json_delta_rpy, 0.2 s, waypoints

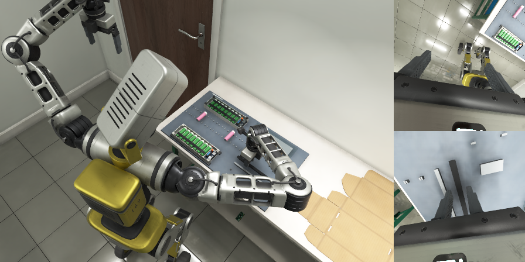R 372 -335 40, 0 0 -100, 96 -28 0, 29. L 344 283 448, 0 0 -100, 0 -100 0, 110. Base. Camera -281 -384 1076, 54 25 -80, 44 -90 2

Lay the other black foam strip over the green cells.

{"right": {"position": {"x": -0.2, "y": 0.6, "z": 0.2}, "rotation": {"roll": 0.2, "pitch": -0.1, "yaw": -0.2}, "grip": 0.21}, "left": {"position": {"x": -0.3, "y": -0.4, "z": -0.1}}, "base": {"forward": -0.7, "left": 0.0, "turn_left": 0.0}}
